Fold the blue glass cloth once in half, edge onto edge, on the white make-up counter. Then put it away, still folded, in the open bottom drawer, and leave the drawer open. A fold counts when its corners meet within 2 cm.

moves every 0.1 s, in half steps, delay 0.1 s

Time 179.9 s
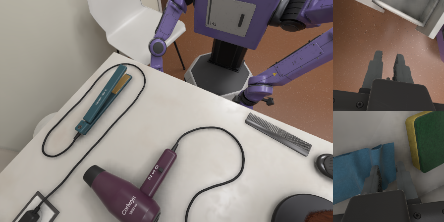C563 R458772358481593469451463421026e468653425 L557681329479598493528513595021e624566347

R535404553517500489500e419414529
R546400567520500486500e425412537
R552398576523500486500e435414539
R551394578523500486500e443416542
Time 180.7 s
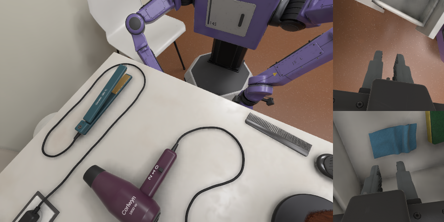C563 R472736378494599489447487416026e444622438 L557681329479598493528513595021e624566347

R515364524511498494500e475422544
R512368521511498494500e483426542
R511386517509500494500e487436538
R510410513507500496500e494456525
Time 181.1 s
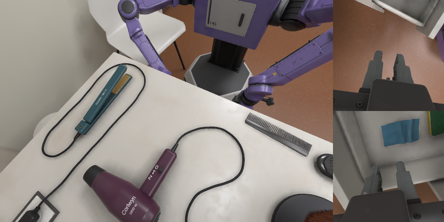C563 R474713382497600494447494415026e441610445 L557681329479598493528513595021e624566347

R507444510
hold
hold
hold
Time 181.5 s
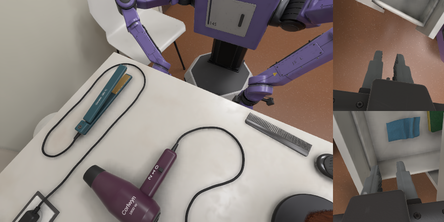C563 R475704383498600496447496415026e440606448 L557681329479598493528513595021e624566347

hold
L501500501500500500525
hold
hold
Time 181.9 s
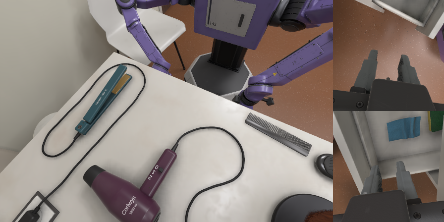C563 R475704383498600497447496415026e440606448 L557681329479598493528513595046e624566347

hold
L500500500500500500524
hold
hold
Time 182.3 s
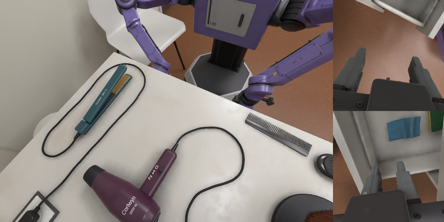C563 R475704383498600497447496415026e440606448 L557681330479598493528513595070e624566348

hold
L500500500500500500524
hold
hold
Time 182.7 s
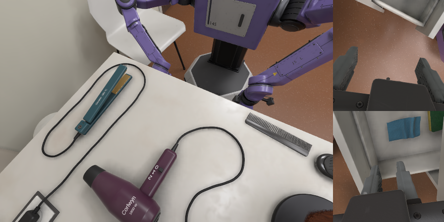C563 R475704383498600497447496415026e440606448 L557681330479598493528513595094e624566348

hold
hold
hold
hold
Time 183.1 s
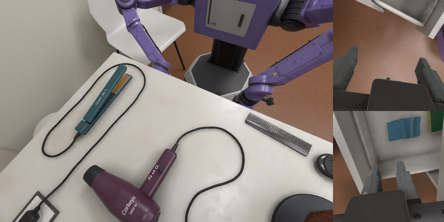C563 R475704383498600497447496415026e440606448 L557681329479598493528513595094e624566348

hold
hold
hold
hold
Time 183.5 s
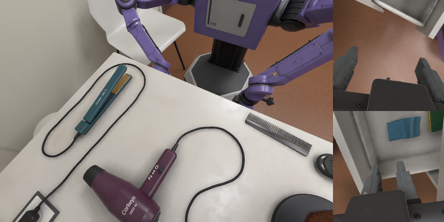C563 R475704383498600497447496415026e440606448 L557681330479598493528513595094e624566348

done
